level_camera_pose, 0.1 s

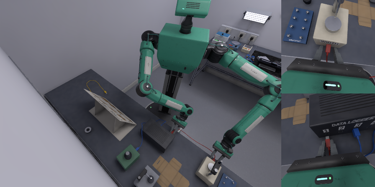R 259 988 464, -47 71 -52, -74 0 67, 15. L 510 988 260, -43 77 -46, -73 0 68, 36. Base. Camera 1879, 0 75 66, 100 -1 0
R565747366453571448426500567015 L628747315457577454427500568036 B500500500

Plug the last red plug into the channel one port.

R563747365453571448426500567000
